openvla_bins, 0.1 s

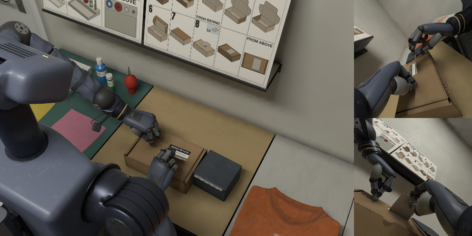R -24 121 1229, 44 -39 81, 16 -86 -49, 1, tips 15 43 122, 23 58 125, 6 59 124, -10 43 56, -22 42 51. L -84 85 1315, 34 70 63, -87 -1 48, 0, tips 8 -46 123, 18 -47 124, 6 -43 74, -10 -41 66, -21 -39 59. Base. Camera 1135, -2 -65 -76

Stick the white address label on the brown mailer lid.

128 127 128 124 126 129 0 128 128 128 128 128 128 128 128 128 128 128 128 128 128 128 128 128 128 128 128 128 0 128 128 128 128 128 128 128 128 128 128 128 128 128 128 128 128 128 128
